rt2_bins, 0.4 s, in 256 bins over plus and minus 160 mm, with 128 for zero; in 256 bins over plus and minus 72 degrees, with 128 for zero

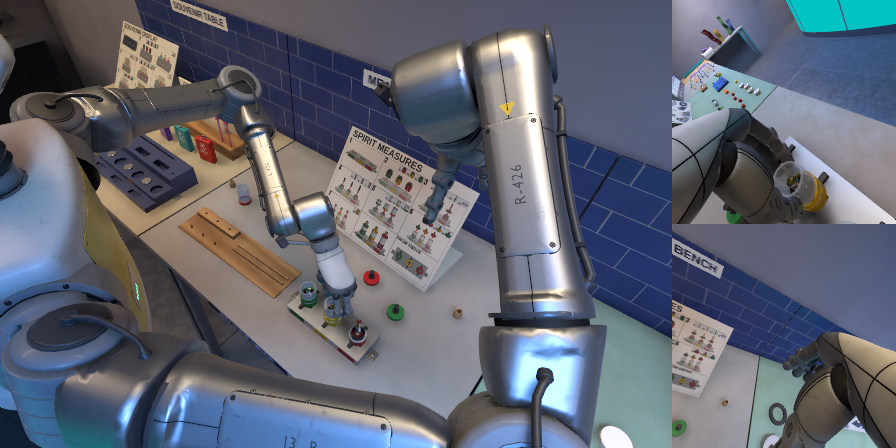R 601 -207 499, 0 0 -100, 100 0 0, 104, tips 9 -10 133, 25 112 135, 7 113 135, -11 113 131. L 478 -47 93, 1 0 -100, -2 100 0, 32, tips 14 -25 134, 26 -75 135, 7 -72 135, -12 -46 60. Base. Camera 226 -494 892, 35 60 -72, 87 -49 1

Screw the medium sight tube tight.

0 128 127 128 128 128 128 0 128 128 128 128 128 128 128 128 128 128 128 128 130 127 128 127 128 109 213 128 128 128 128 128 128 128 128 128 128 128 128 128 128 128
